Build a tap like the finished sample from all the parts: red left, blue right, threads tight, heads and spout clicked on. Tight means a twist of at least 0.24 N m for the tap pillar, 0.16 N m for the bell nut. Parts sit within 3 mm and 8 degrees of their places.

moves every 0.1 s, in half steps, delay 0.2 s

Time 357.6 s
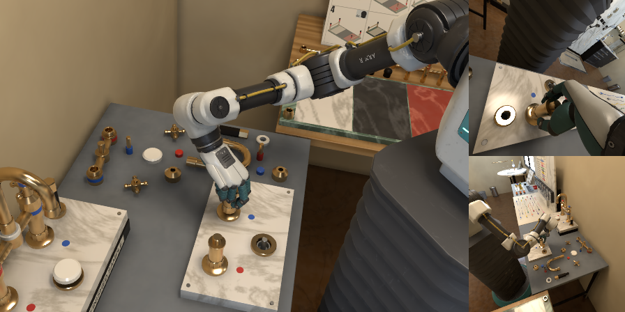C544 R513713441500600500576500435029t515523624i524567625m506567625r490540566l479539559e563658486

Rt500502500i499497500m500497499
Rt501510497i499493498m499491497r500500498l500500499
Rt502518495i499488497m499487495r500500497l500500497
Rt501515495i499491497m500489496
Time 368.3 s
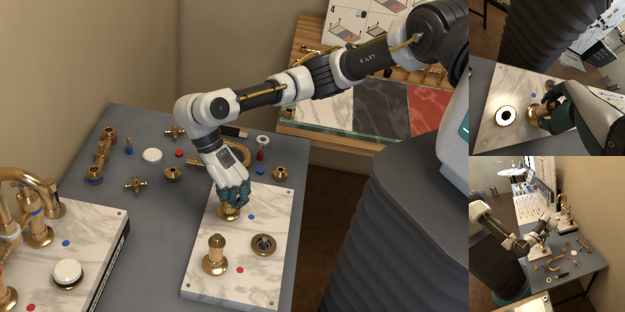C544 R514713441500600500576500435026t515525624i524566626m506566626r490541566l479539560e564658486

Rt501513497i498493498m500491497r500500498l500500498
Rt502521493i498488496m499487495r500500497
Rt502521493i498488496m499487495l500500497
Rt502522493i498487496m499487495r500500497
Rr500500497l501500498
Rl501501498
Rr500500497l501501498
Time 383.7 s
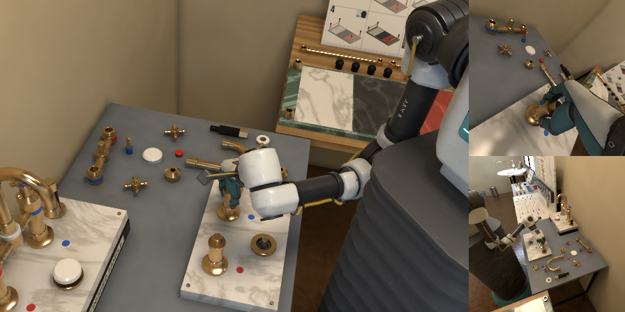C544 R513714441500600500473500596022t513526624i525563625m506564625r489543556l478542551e595681441

Rt504522493i497488496
hold
Ri498487496
Rt503521494i498488496
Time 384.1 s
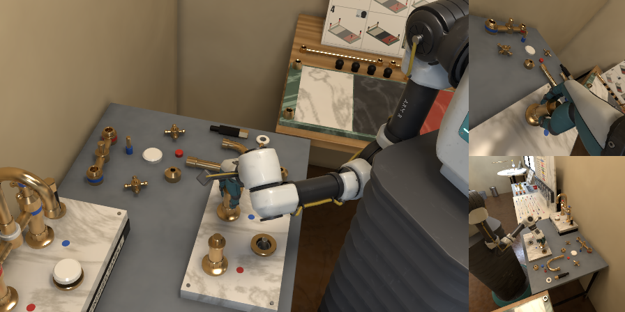C544 R513714440500600500473500596022t514527624i524563626m506564625r489543556l478542551e595681441

Rt501510498i499494499m500496499
R502496498t500499500i499500500m500501500
Rt500498500i500502500m500502500
Rt500496500i500504500m500504500
Rt500489500i500514499m500513500r500499502l500499502
Rt501484500i499519499m500516500r500499504l500499503
Rt501490500i500513499r501497505l501497504
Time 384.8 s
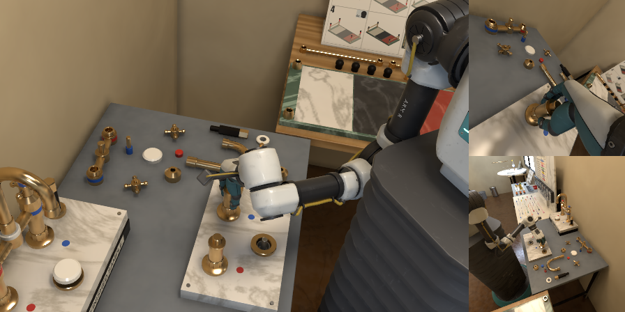C544 R514714441501600500473500596029t514524624i524567626m506567626r489543556l478542551e596681440

Ri500505500m500505500r500499506l501498505
Rr500500504l500500503
Rt500501500r500500504l500500503
R500498498500492500500i500499500r500500502
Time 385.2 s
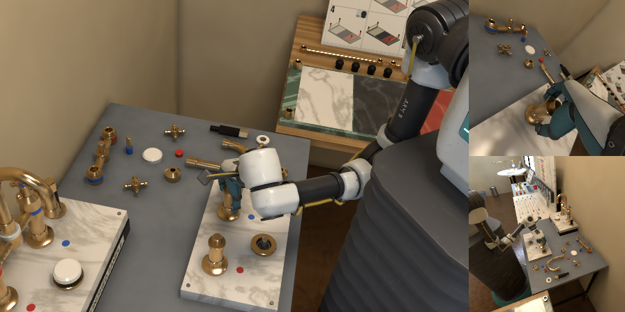C544 R514714440501600500473500596055t515512624i524582625m506582626r490540562l479539556e596681440

R500498498500482500500r500500502
R500498498500466500500l500500502
R500496498500454502500r500500501
R502496500500432500500
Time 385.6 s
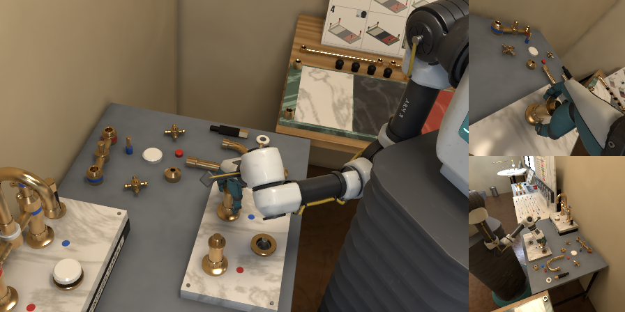C544 R514714440501600500465501594054t515512624i524581625m506581626r490540565l478539558e597681441

R502496500500410500500
R500498500500394500500
R500498498500388502500
R500498496498386502500
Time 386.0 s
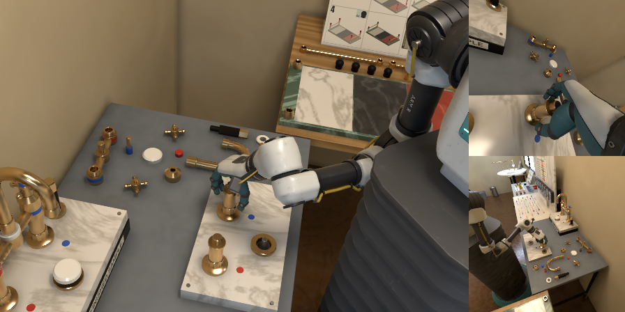C544 R514714441501600500424501565054t515512624i524581625m506581626r490540566l478539560e605680450

R500496496498390500500
R500496496498396500500
R500496496498400500500
R500498494498406500500
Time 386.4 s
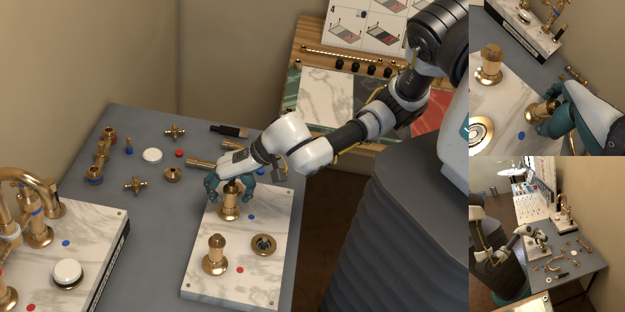C544 R514714441500600501400501495054t515512624i524581625m506581626r490540566l478539560e608669479

R500498494498414498500
R498498496500424498500
R498498498500432500500
R498498498498438500500
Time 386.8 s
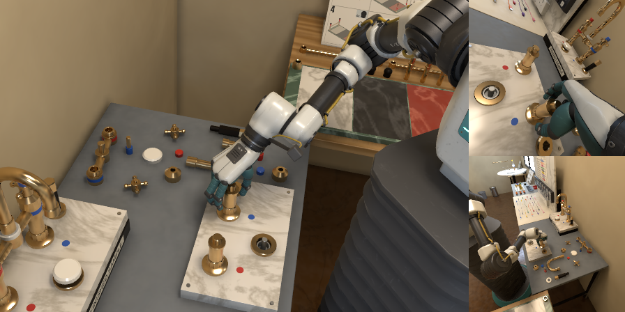C544 R514714441500600501422501437054t515512624i524581625m506581626r490540566l478539560e592645506

R498498498498442498500
R498498498500442498500
R498498498500442500500
R500496498500440500500
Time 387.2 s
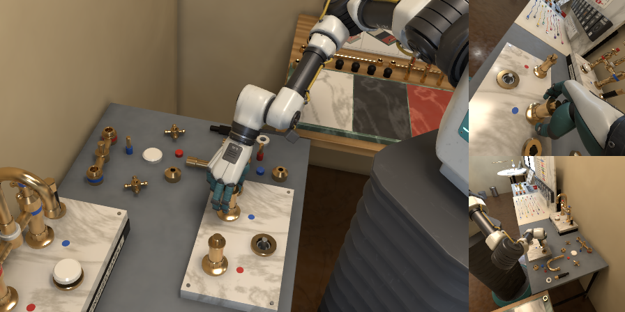C544 R514714441500600500451501413054t515512624i524581625m506581626r490540566l478539560e575629512

R502496496500440500500
R502494496500438500500
R502496496500434498500
R500496498500428498500
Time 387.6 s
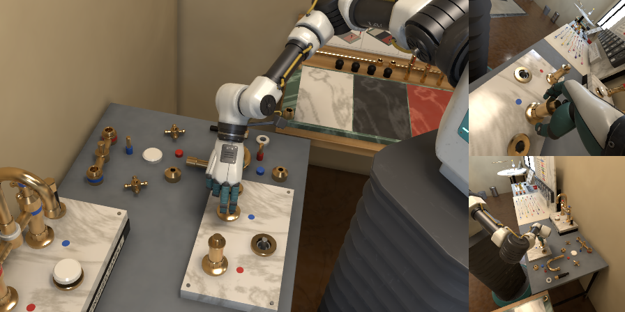C544 R514714441500600501494501400054t515512624i524581625m506581626r490540566l478539560e568628510

R500498496500420498500
R500498498500412500500
R500498496500418500500
R500498498502430500500
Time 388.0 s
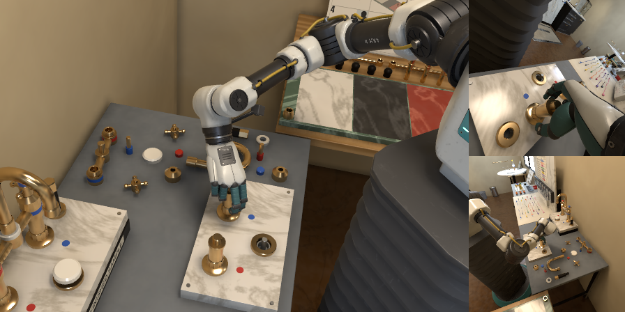C544 R514714441500600500544500410054t515512624i524581625m506581626r490540566l478539560e567644501

R500498500502456498500
R502498500502480498500
hold
hold
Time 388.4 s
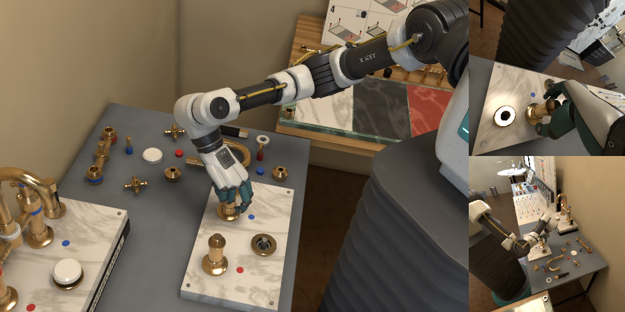C544 R513714441500600499576499435054t515512624i524581625m506581626r490540566l478539560e564657487

hold
Rt500505500i500495500m500495500
hold
Rt500505500i500495500m500494500
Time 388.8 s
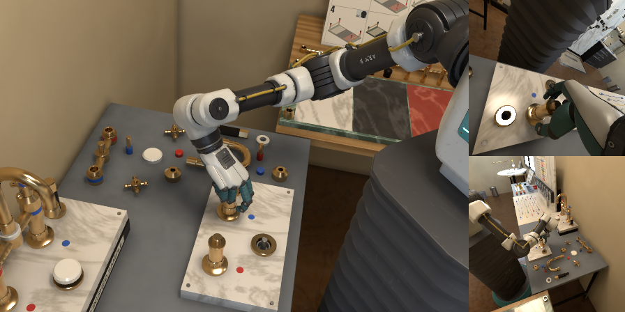C544 R514714441500600500577500436054t515512624i524581625m506581626r490540566l478539560e564658486

Rt500504500i500495500m500494500
Rt500504500i500495500m500494500
Ri500495500m500494500
Rt500504500i500495500m500494500
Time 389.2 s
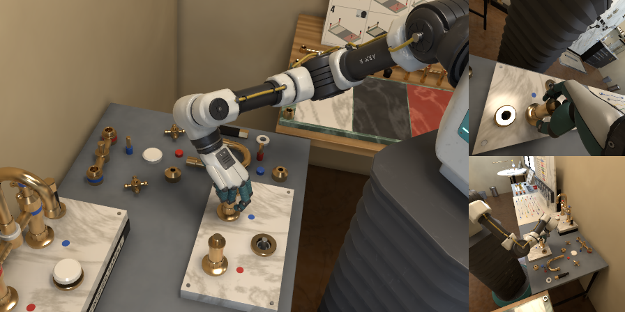C544 R514714441500600500576500436041t515518624i524574625m506573626r490540566l478539560e564658486

Rt500504500i500495500m500494500
Rt500504500i500495500m500494500
Rt500504500i500495500m500494499
Rt500504500i500495500m500499499
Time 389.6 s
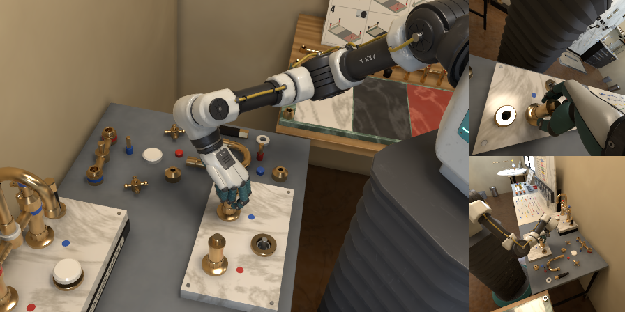C544 R514714441500600500576500436030t515523624i524568625m506566626r490540566l478539560e564658486

Rt500504500i500497500
Rt500506499i499497499m500495498
Rt501515496i498492498m500489497r500500497l501500497
Rt502519494i498490496m500487495
Rr500500497
Ri499490497r500500497l501501497
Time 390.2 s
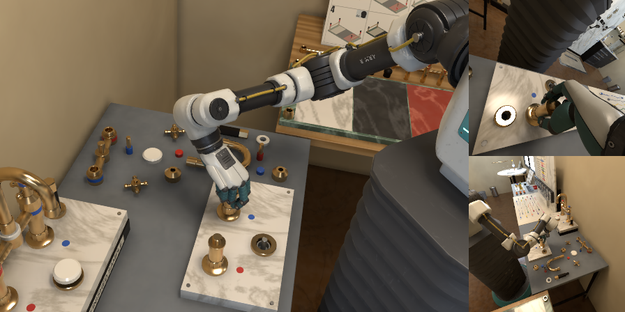C544 R514714441500600500576500436024t515526624i524565626m506565626r490540565l478539559e564658486

Rm499489496
R500498500502504500500t501520494m499488495r500500497
R500498500502510500500t501517495i498491497m499489496r500501497l500500498
R500498498500522502500t501518495l500500498
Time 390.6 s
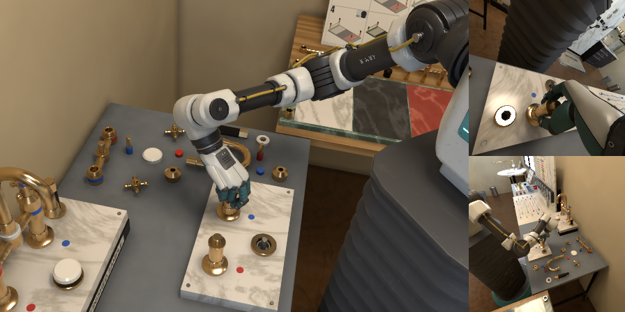C544 R514714441500600500576500435022t516527624i524564625m506564625r490540561l479540555e564658486

R500498498500534502500t502521493i498489496m500487495r500501497l500500498
R500498500500554500500t502524492i498487496m500486494l500501498
R500498500500570500500t503525491m500485494r500501498
R500498500500578500500
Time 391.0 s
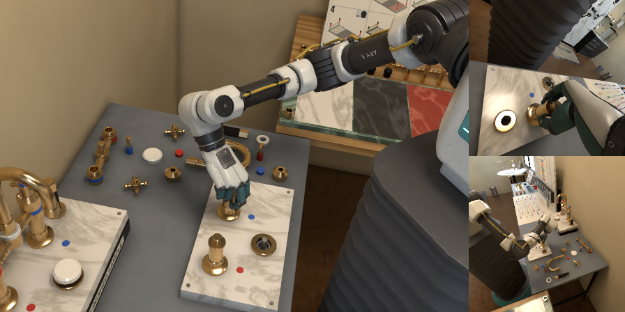C544 R514714441500600500564500423022t515527624i524564625m506564625r490541558l479540552e565655490

R500498500500574500500r500501499l500501499
R500500498500566500500r499501499
R500500498500558500500
R500500498500552502500
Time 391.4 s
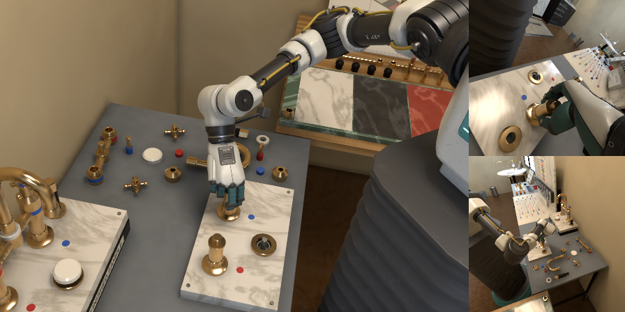C544 R514714441500600500520500402022t515528624i524565625m506564626r490542556l478542551e568640504

R500500500502548500500
R502500500502548500500
R502500498500550500500
R502500498500550500500
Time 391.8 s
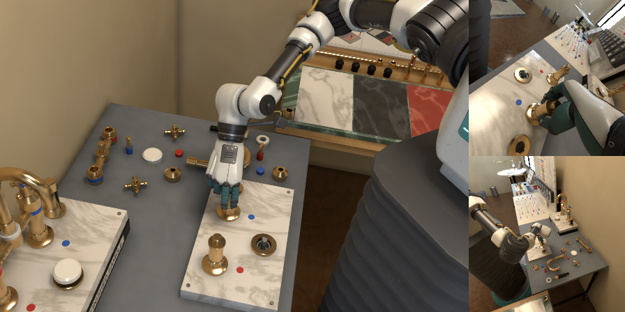C544 R514714441500600501489501401021t516528624i524564625m506564626r490543556l478542551e568628510

R502500498500550500500
R502500498500548500500
R502500498500548500500
R502500498500550500500
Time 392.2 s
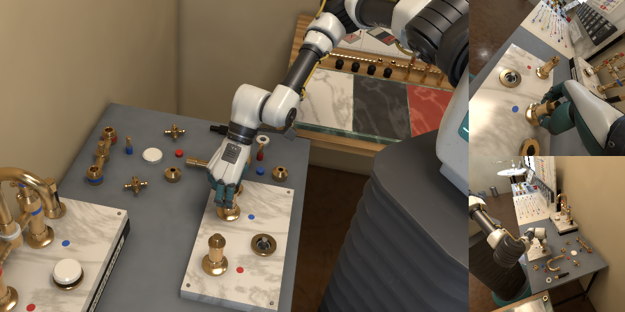C544 R514714441500600500453500411021t516528624i524564625m506564625r490543556l478542551e573627512

R500498498502550500500
R500498498502546500500
R500500498500540500500t501524492m500486494r500501500
R500500498500526500500t500516495i498490497m500490496
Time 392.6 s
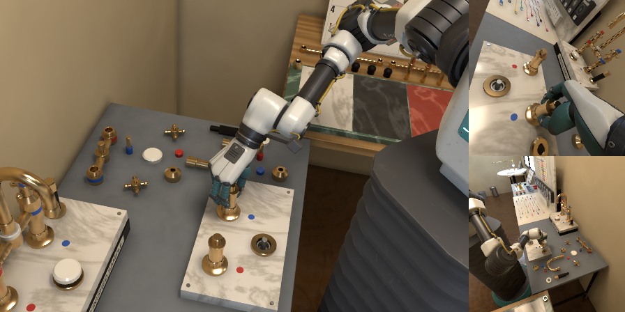C544 R514714441501600500428501431021t516528624i524564625m506564626r490543556l478542551e584637510

hold
Rt501518494m500488495
Rt502522493i498488496m500487494
Rt502525492i498487496m500486494
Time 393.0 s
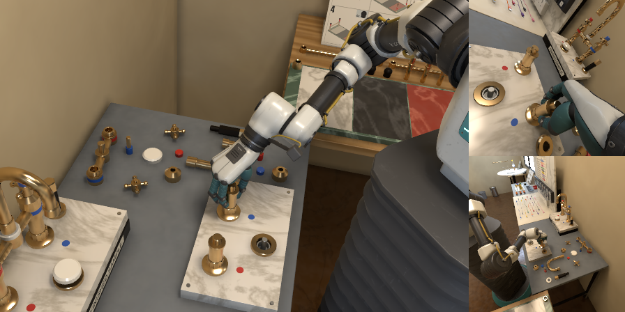C544 R514714441500600500418500443022t515527624i524564625m506564626r490543556l478542551e591645506

R500498500500508500500
R500498498500532500500
R500500498502548500500
R502500496502536500500
hold
